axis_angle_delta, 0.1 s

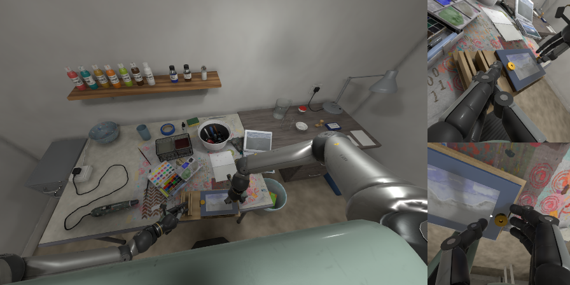R 372 -163 56, 0 0 -100, 34 -94 0, 37, tips 0 -28 145, 23 27 147, 0 27 146, -23 27 147. L 359 101 72, 56 -69 -47, -54 -72 43, 0, tips 0 -22 142, 23 -3 154, 0 -34 158, -23 -9 156. Base. Head -9 52. Camera 128 -11 888, 61 -9 -78, -15 -99 0

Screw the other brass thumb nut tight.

right position: 0.0 0.0 0.0; rotation: 0.22 0.02 -0.98 0.1; gripper: 3.7; thumb: 0.0 0.0 0.0; index: 0.0 0.0 0.0; middle: 0.0 0.0 0.0; ring: 0.0 0.0 0.0
left position: 0.1 0.0 -0.1; thumb: 0.0 -1.5 -1.0; index: 0.0 -0.6 0.1; middle: 0.0 1.7 -0.1; ring: 0.2 -0.3 0.0
base: 0.0 0.0 0.0
head: -0.1 0.0
